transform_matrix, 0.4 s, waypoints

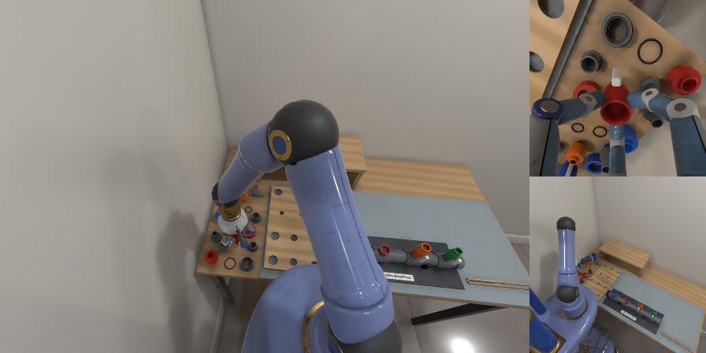R 334 287 99, 0 0 -100, -3 100 0, 28, tips 0 -24 145, 19 9 145, -18 10 145. Base. Camera 15 159 842, 61 6 -79, 10 -100 0
matrix: -0.999 -0.033 0.003 0.334 -0.033 0.999 -0.004 0.287 -0.003 -0.005 -1.000 0.099; gripper: 0.028; thumb: 0.000 -0.024 0.145; index: 0.019 0.009 0.145; middle: -0.018 0.010 0.145
base: 0.000 0.000 0.000

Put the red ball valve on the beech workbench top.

matrix: -0.999 -0.038 0.007 0.333 -0.038 0.999 0.005 0.289 -0.007 0.004 -1.000 0.061; gripper: 0.013; thumb: 0.000 -0.014 0.141; index: 0.014 0.003 0.142; middle: -0.014 0.004 0.142
